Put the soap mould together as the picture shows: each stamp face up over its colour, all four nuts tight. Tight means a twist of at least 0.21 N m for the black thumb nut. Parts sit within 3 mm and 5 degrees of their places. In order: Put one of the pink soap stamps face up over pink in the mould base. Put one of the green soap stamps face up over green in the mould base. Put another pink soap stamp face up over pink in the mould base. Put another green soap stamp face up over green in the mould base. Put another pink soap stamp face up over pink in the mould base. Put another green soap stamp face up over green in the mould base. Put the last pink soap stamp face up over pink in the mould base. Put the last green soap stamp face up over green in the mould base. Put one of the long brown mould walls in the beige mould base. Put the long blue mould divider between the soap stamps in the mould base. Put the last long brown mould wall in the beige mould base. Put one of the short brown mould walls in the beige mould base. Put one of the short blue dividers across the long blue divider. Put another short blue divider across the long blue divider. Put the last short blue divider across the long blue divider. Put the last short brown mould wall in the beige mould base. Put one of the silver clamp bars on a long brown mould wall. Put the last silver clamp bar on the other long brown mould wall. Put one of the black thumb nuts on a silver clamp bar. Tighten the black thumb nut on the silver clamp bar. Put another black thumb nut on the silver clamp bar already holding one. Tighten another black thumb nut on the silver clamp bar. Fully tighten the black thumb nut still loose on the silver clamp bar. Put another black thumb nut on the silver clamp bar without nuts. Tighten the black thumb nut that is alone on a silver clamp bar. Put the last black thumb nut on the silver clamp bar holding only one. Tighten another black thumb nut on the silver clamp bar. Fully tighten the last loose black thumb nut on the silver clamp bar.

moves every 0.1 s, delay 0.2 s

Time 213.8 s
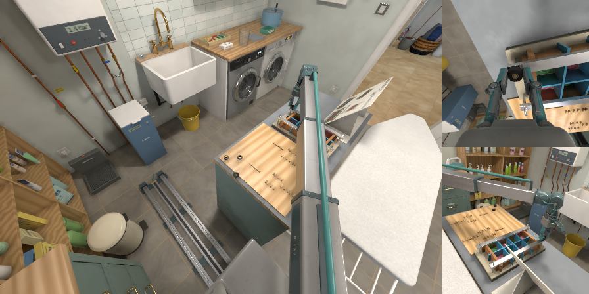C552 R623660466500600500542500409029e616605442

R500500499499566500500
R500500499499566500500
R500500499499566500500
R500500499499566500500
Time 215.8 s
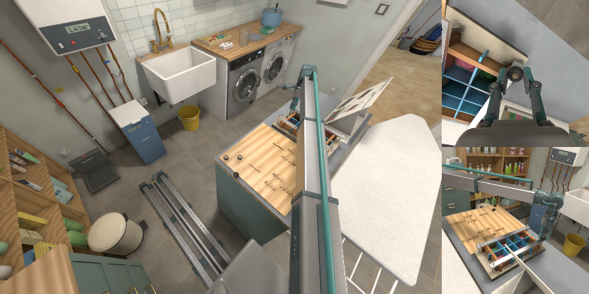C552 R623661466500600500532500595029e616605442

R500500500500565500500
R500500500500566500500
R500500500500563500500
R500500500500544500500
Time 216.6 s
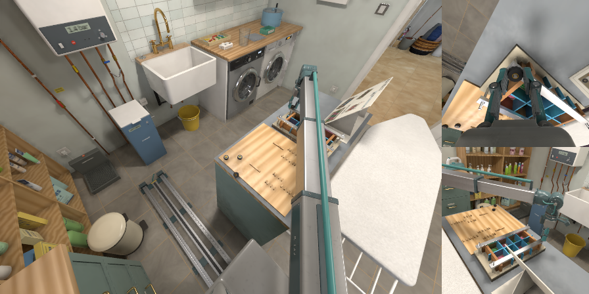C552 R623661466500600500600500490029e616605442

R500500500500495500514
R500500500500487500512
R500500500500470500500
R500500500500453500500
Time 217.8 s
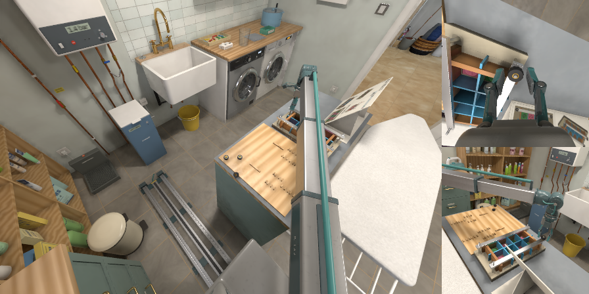C552 R623661466500600500542500591041e616605442

R500500500500434500500
R500500500500434500500
R500500500500434500500
R500500500500434500500
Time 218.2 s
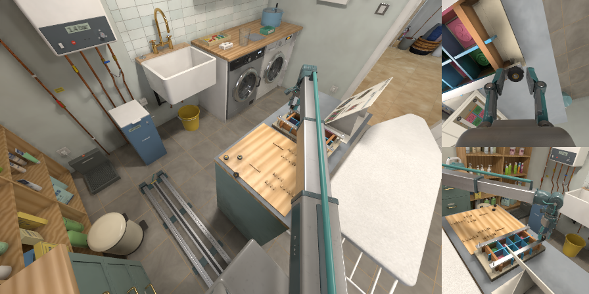C552 R623661466500600500457500590041e616605442

R500500500500434500500
R500500500500434500500
R500500500500435500500
R500500500500435500500
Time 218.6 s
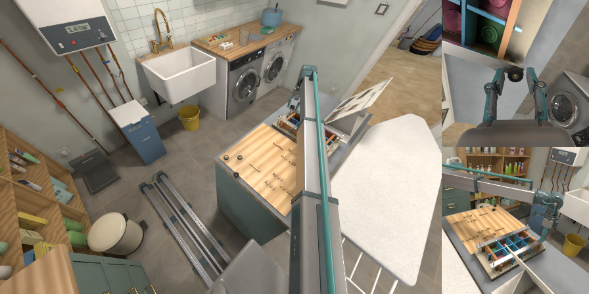C552 R623661466500600500406500534041e616605442

R500500500500434500500
R500500500500434500500
R500500500500434500500
R500500500500435500500
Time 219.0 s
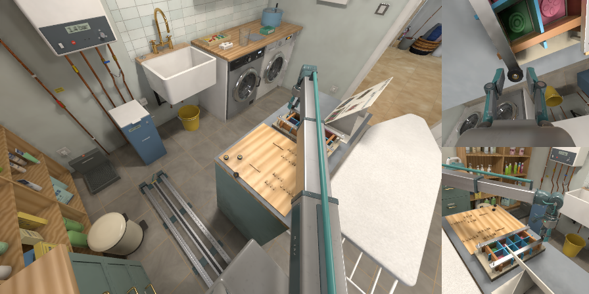C552 R623661466500600500409500458041e616605442

R500500500500434500500
R500500500500434500500
R500500500500434500500
R500500500500435500500
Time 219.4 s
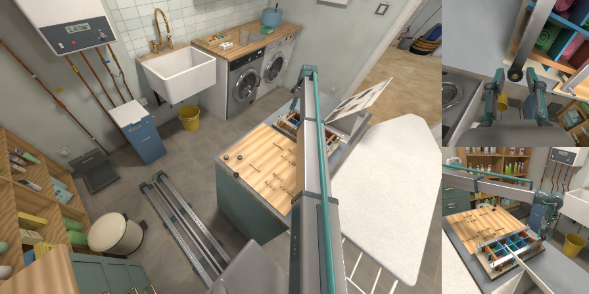C552 R623661466500600500466500406041e616605442

R500500500500435500500
R500500500500434500500
R500500500500434500500
R500500500500438500500
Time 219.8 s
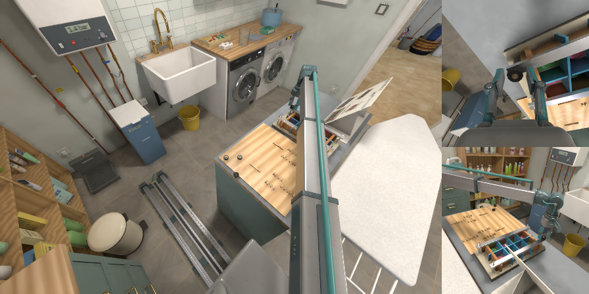C552 R623661466500600500541500409041e616605442

R500500500500456500500
hold
hold
hold
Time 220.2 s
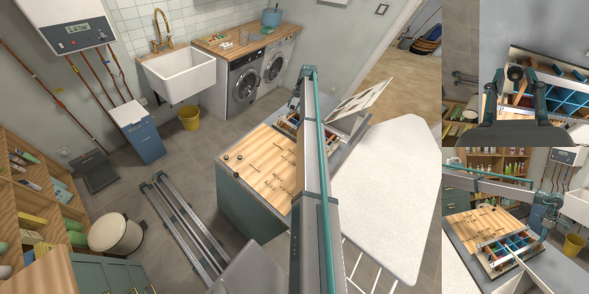C552 R623661466500600500588500453041e616605442

hold
R500500500500505501460
R500500500500512501500
R500500500500530500500
R500500500500547500500
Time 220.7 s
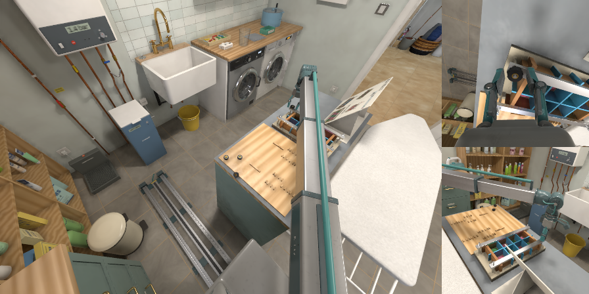C552 R623661466500600500590500456041e616605442

R500500500500560499500
R500500500500565500500
R500500500500566500500
R500500500500566500500
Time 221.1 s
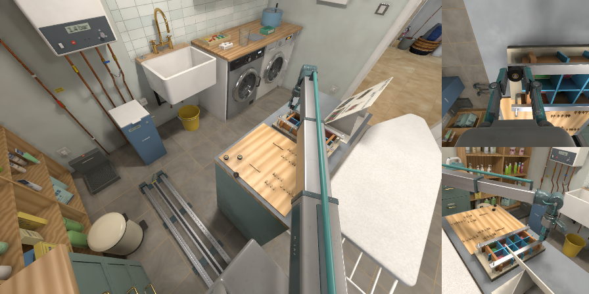C552 R623661466499600500560500420029e616605442

R500500500499566500500
R500500500499566500500
R500500499499566500500
R500500499499565500500
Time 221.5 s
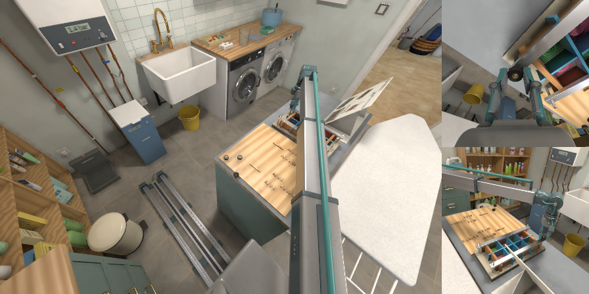C552 R623661466500600500485500401029e616605442

R500500499499565500500
R500500499499566500500
R500500499499566500500
R500500499499566501500
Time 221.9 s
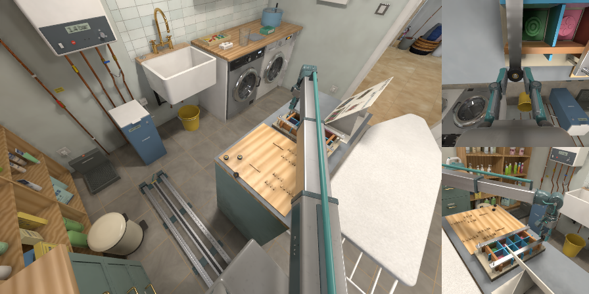C552 R623661466500600500420500440029e616605442

R500500499499566501500
R500500499500566501500
R500500499500566501500
R500500499500566501500
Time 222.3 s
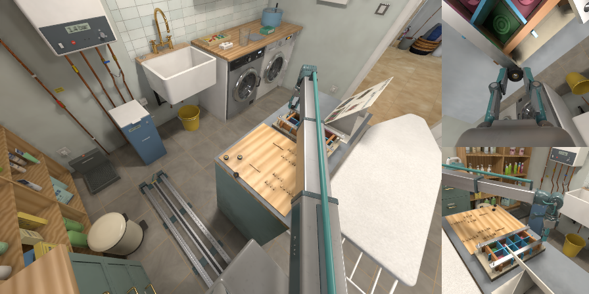C552 R623661466500600500401500514029e616605442

R500500499500566501500
R500500499500566501500
R500500499500565501500
R500500499500565501500
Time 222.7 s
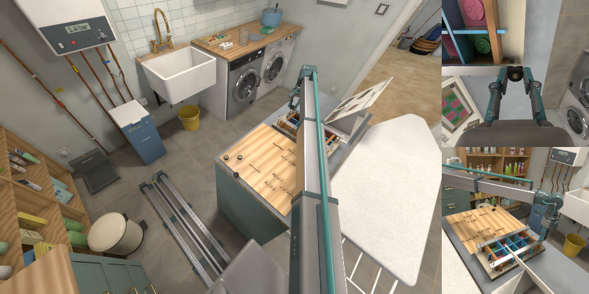C552 R623661466500600500440500580029e616605442

R500500499500566501500
R500500499500566500500
R500500499500566500500
R500500500500566500500
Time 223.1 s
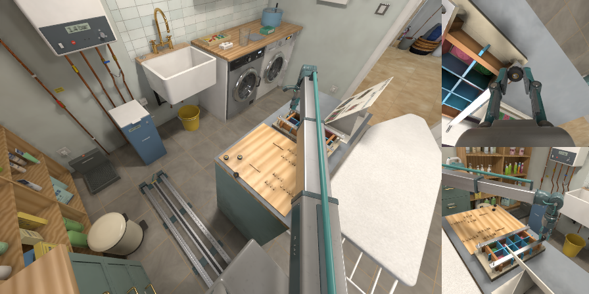C552 R623661466500600500513500599029e616605442

R500500500500566500500
R500500500500566500500
R500500500500566500500
R500500500500562500500
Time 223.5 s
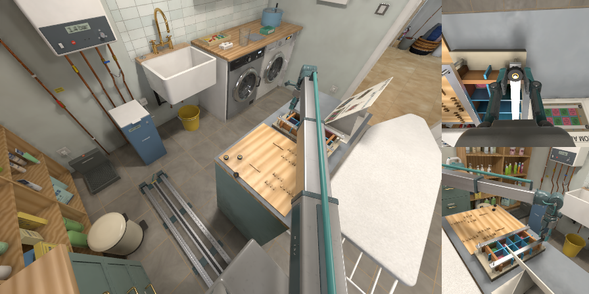C552 R623661466500600500579500561029e616605442

R500500500500544500500
hold
hold
hold
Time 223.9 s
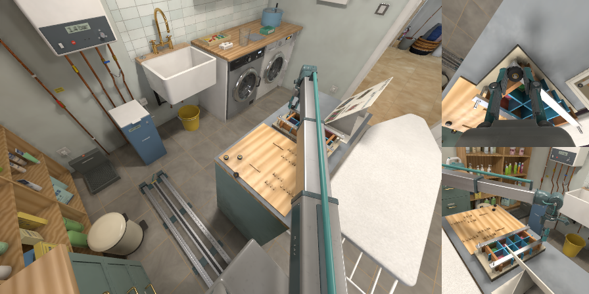C552 R623661466500600500600500494029e616605442

hold
R500500500500496500514
R500500500500488500512
R500500500500470500500
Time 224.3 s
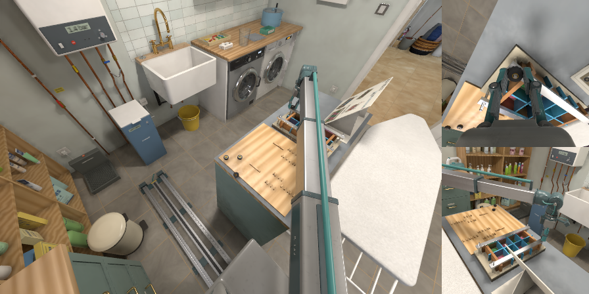C552 R623661466500600500599500488029e616605442

R500500500500452500500
R500500500500440500500
R500500500500435500500
R500500500500435500500
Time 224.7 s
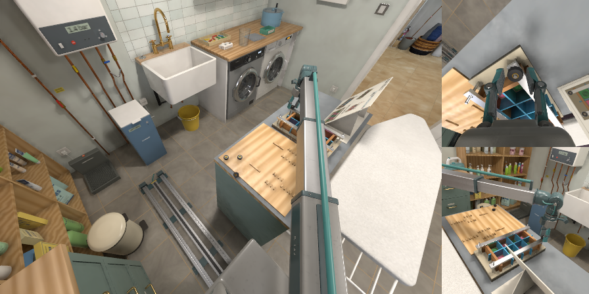C552 R623661466500600500599500517041e616605442

R500500500500434500500
R500500500500434500500
R500500500500434500500
R500500500500435500500
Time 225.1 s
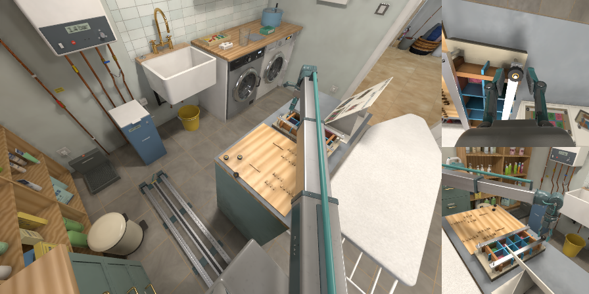C552 R623661466500600500551500586041e616605442

R500500500500435500500
R500500500500434500500
R500500500500434500500
R500500500500434500500
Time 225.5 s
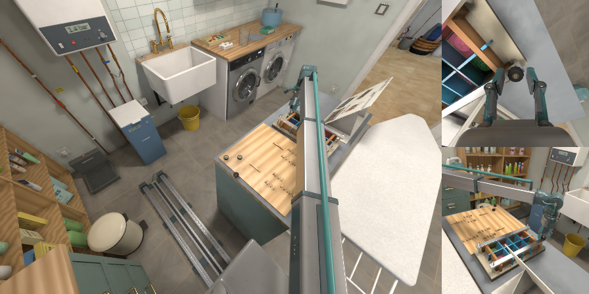C552 R623661466500600500476500597041e616605442

R500500500500434500500
R500500500500434500500
R500500500500435500500
R500500500500435500500
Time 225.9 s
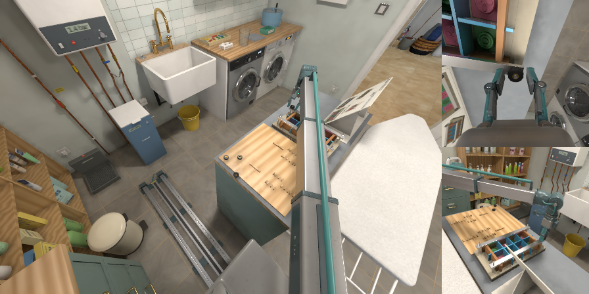C552 R623661466500600500414500551041e616605442

R500500500500435500500
R500500500500434500500
R500500500500434500500
R500500500500434500500
